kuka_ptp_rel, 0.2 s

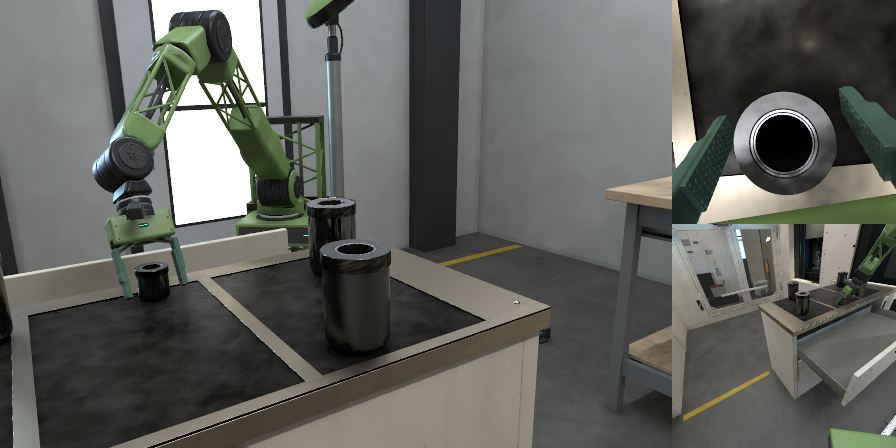R joints 4 44 86 37 37 -76, 1030 22 274, 33 34 -88, 71 -71 -1, 90. Torso joints 580. Base. Camera 1889 498 613, -96 -15 -24, -15 99 -3

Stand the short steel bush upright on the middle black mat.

GRIP(52.0)
